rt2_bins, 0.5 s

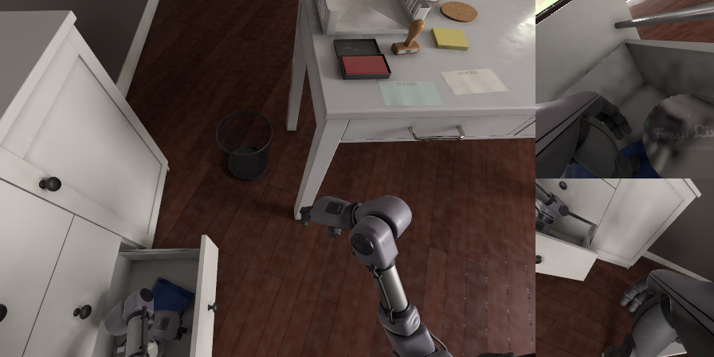R 355 -223 487, 0 0 -100, 76 64 0, 60, tips 15 9 125, 24 84 125, 5 84 125, -11 40 66, -27 37 60. L 265 325 138, -3 11 -99, 53 85 7, 33, tips 15 -23 124, 23 -71 125, 5 -71 125, -11 -40 66, -27 -38 60. Base. Head -20 62. Camera 220 -22 1145, 44 -16 -88, -34 -94 0

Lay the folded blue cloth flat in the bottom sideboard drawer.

0 128 128 128 128 128 128 95 128 128 128 128 128 128 128 128 128 128 128 128 128 128 128 131 126 139 134 120 133 166 128 128 128 128 128 128 128 128 128 128 128 128 128 128 128 128 128 128 128 128
